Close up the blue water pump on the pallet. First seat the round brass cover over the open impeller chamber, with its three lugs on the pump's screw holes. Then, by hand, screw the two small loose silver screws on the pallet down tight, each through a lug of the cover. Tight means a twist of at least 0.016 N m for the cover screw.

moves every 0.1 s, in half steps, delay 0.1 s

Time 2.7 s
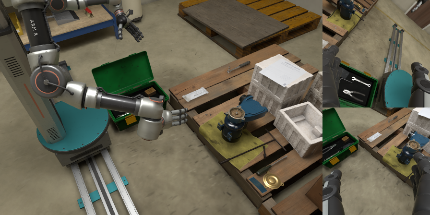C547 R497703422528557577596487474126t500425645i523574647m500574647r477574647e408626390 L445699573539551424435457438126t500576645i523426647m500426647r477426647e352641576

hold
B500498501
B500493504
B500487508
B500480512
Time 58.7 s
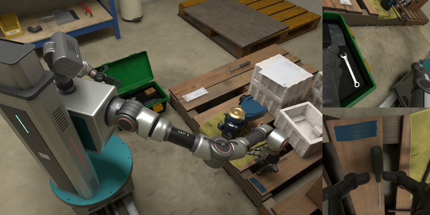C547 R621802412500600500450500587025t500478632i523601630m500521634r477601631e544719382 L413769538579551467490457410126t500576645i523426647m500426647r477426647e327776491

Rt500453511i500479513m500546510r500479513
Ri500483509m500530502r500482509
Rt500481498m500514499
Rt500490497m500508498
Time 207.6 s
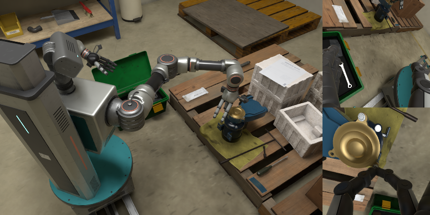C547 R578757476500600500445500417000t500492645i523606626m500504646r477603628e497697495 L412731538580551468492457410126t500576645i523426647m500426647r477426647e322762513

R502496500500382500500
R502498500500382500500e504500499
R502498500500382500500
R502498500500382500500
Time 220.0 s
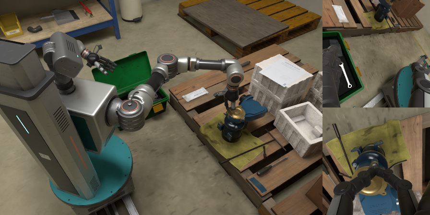C547 R578757477500600500459500591000t500491645i523606626m500503646r477603628e497696495 L412731538580551468492457410126t500576645i523426647m500426647r477426647e322762513

R500498498500432500500
R500500500498476500500
hold
hold
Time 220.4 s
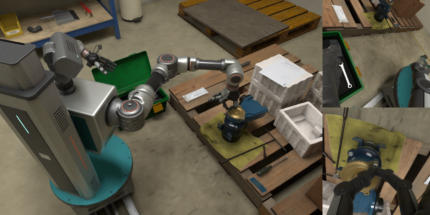C547 R578757477500600499425500567000t500491645i523606626m500503646r477603628e497696495 L412731538580551468492457410126t500576645i523426647m500426647r477426647e322762513

R500514500
R500528500500508500500
R500522500500550500500
R502512500502594500500e504498499
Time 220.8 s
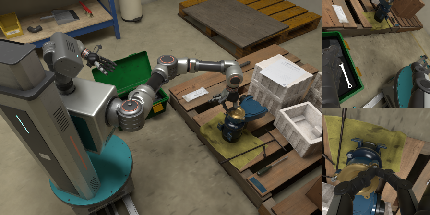C547 R578759477500600499431501572000t500491645i523606626m500503645r477603628e497698495 L412731538580551468492457410126t500576645i523426647m500426647r477426647e322762513

R502512500502614500500e500494500
R502510500500620500500e504498499
R502510500500620500500e504500499
R502510498500620500500e504500499
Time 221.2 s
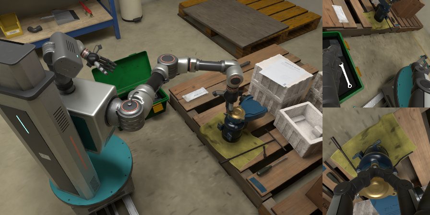C547 R579759477500600500509500600000t500491645i523606626m500503645r477603628e498696495 L412731538580551468492457410126t500576645i523426647m500426647r477426647e322762513

R502510498500620500500e504500499
R502510498500618500500
R500510498500618500500
R500512498500620500500
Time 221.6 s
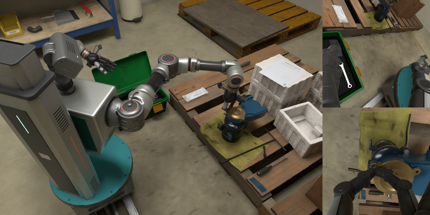C547 R579759477500600499583500556000t500491645i523606626m500503645r477603628e498696495 L412731538580551468492457410126t500576645i523426647m500426647r477426647e322762514

R500512498500620500500e498502500
R498510498500618500500e500496500
R498510498502618500500e500498500
R498510500500620500500e500504500
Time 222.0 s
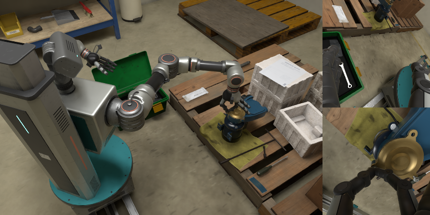C547 R579759476500600499595500470000t500491645i523606626m500503645r477603628e498696494 L412731538580551468492457410126t500576645i523426647m500426647r477426647e322761513

R498510500500620500500e496502501
R498510500500618500500e496500501
R498510502500618500500e496500501
R498510502500620500500e496502501
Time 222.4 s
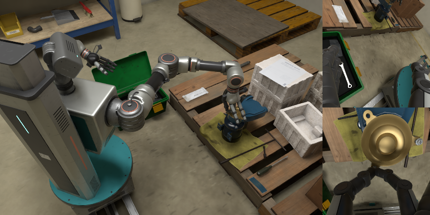C547 R579759476500600499536499407000t500491645i523606626m500503645r477603628e498695495 L412731538580551468492457410126t500576645i523426647m500426647r477426647e322762513

R498512502500620500500e500504500
R498512502500618500500e496500501
R498510502500618500500
R497510504500612500500
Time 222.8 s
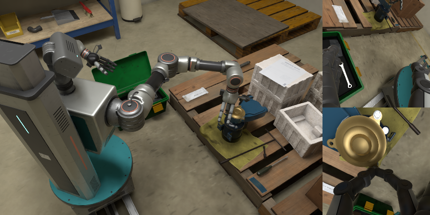C547 R578759476500600499450499414000t500491645i523606626m500503645r477603628e498695495 L412731538580551468492457410126t500576645i523426647m500426647r477426647e322762513

R500500502500570500500
R500492502500516500500
R500490500500454500500
R502492498500406500500e500492500
